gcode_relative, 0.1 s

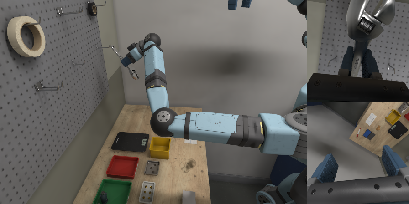R 512 5 785, 0 0 -100, 0 100 0, 94. L 781 473 560, 64 51 -58, -62 78 1, 22. Camera -75 914 892, 70 -49 -51, -59 -81 -4

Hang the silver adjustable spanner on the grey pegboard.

T2 G91 G1 X3.1 Y-2.4 Z2.0 A-0.6 B0.5 C0.3 S0.1
